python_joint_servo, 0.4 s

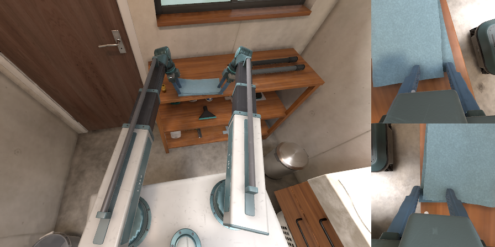R joints 20 126 126 17 -95 -104, 667 -323 882, 1 30 -95, 100 -9 -2, 44. L joints -14 143 153 18 -91 -88, 704 -74 883, -9 -30 -95, -98 21 3, 44. Torso joints 621. Camera 31 -11 1557, 53 -8 -85, -15 -99 0
right.servo_j([0.350, 0.126, 0.126, 0.292, -1.662, -1.816])
right.gripper.move(0.044)
left.servo_j([-0.249, 0.143, 0.153, 0.321, -1.586, -1.531])
left.gripper.move(0.044)
torso.move(0.621)

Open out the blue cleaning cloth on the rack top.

right.servo_j([0.347, 0.130, 0.130, 0.294, -1.662, -1.813])
right.gripper.move(0.015)
left.servo_j([-0.249, 0.148, 0.157, 0.321, -1.587, -1.531])
left.gripper.move(0.015)
